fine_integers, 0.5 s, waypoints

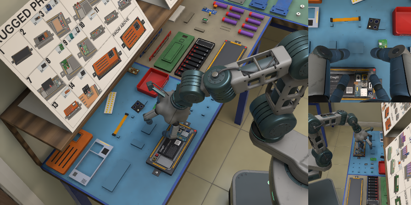R 546 -83 77, 38 -17 -91, -87 -39 -30, 69, tips 0 -42 158, 45 0 158, 0 46 158, -47 0 158. Base. Camera 434 551 1061, 12 -58 -81, -99 -10 -8
54644,-8321,7692,-24687,16955,-6500,6919,0,-4181,15791,4484,0,15776,0,4638,15774,-4679,0,15766,0,0,0

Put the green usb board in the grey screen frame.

57628,-17454,6235,-25426,16272,-5335,4032,0,-2932,15795,2888,0,15781,0,3010,15777,-3001,0,15769,-2,-1,-1
